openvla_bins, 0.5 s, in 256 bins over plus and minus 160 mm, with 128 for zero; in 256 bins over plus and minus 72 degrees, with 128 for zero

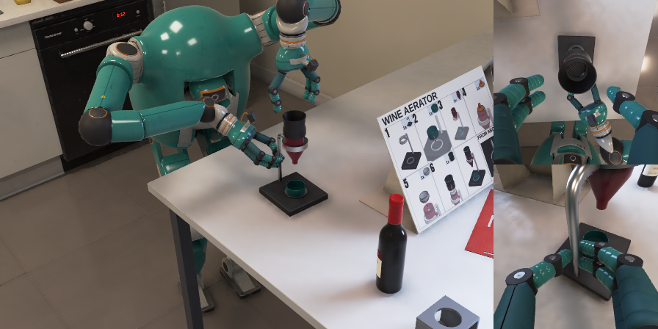R 81 -16 1662, 82 57 -5, -40 51 -76, 7, tips 0 -13 145, 12 11 147, -12 10 146. L 114 -155 1506, 5 84 54, -84 33 -43, 78, tips 0 48 146, 12 -47 147, -12 -47 147. Base. Camera 979, -6 -84 -54

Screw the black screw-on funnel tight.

116 120 130 128 128 128 72 128 116 128 128 140 128 128 141 128 134 98 163 128 128 128 160 128 129 128 128 128 128 128 128 128 128 128 128
